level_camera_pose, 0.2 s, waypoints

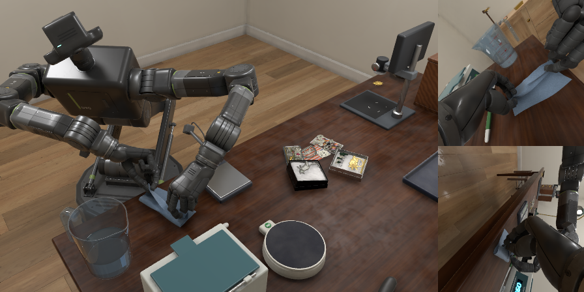R -197 720 754, 44 68 -59, 73 10 68, 0, tips 13 41 125, 23 47 124, 2 48 126, -10 43 56, -22 42 51. L -106 728 677, -13 98 -13, 68 18 71, 7, tips 15 -37 124, 24 -59 125, 6 -59 125, -10 -41 62, -22 -39 56. Camera 750, -1 61 79, 100 1 0
R451680439544568441573510568000t500500500i500500500m500500500r500500500l500500500 L474682419487598487568518571007t500500500i500500500m500500500r500500500l500500500

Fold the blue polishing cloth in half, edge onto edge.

Rt504519493i498493497m502490495r499499500 L474682419487598487568518571014t500505501i500498501m500498501r500501503l500500502
